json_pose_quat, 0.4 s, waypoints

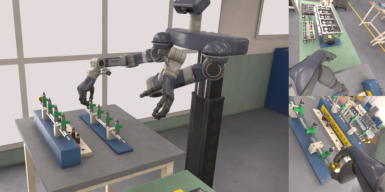R 496 -328 98, -1 0 -100, 88 47 -1, 29, tips 14 24 124, 23 67 125, 7 68 125, -10 43 56, -22 41 51. L 475 267 273, 66 -31 -68, -6 -93 36, 96, tips 15 12 123, 21 -106 124, 4 -106 125, -13 -107 122, -28 -104 102. Base. Camera 1065 1145 647, -52 -80 -31, -85 53 4
{"right": {"position": [0.496, -0.328, 0.098], "rotation": [0.002, -0.513, -0.859, 0.003], "gripper": 0.029, "thumb": [0.014, 0.024, 0.124], "index": [0.023, 0.067, 0.125], "middle": [0.007, 0.068, 0.125], "ring": [-0.010, 0.043, 0.056], "little": [-0.022, 0.041, 0.051]}, "left": {"position": [0.475, 0.267, 0.273], "rotation": [0.183, 0.916, 0.036, 0.355], "gripper": 0.096, "thumb": [0.015, 0.012, 0.123], "index": [0.021, -0.106, 0.124], "middle": [0.004, -0.106, 0.125], "ring": [-0.013, -0.107, 0.122], "little": [-0.028, -0.104, 0.102]}, "base": [0.000, 0.000, 0.000]}

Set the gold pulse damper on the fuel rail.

{"right": {"position": [0.495, -0.328, 0.096], "rotation": [0.001, -0.775, -0.631, 0.005], "gripper": 0.014, "thumb": [0.016, 0.040, 0.120], "index": [0.022, 0.059, 0.123], "middle": [0.006, 0.061, 0.122], "little": [-0.021, 0.041, 0.052]}, "left": {"rotation": [0.183, 0.916, 0.037, 0.355]}}
